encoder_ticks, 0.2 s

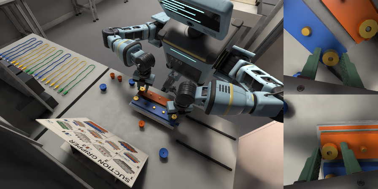R joints 124 27 -85 112 96 -96 -117, 432 -74 113, 1 -1 -100, -39 92 -2, 36. L joints 146 38 -112 113 -72 78 116, 456 164 112, 0 0 -100, -74 68 0, 36. Torso joints 379. Base. Camera 807 221 729, -45 -36 -82, -66 75 3
3456,2350,1086,3324,3140,955,716,36,3709,2484,771,3339,1227,2932,3373,36,379,0,0,2048

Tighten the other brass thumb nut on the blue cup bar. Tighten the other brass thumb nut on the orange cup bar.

3447,2351,1095,3324,3136,948,406,36,3728,2477,747,3336,1241,2915,3674,36,379,0,0,2048
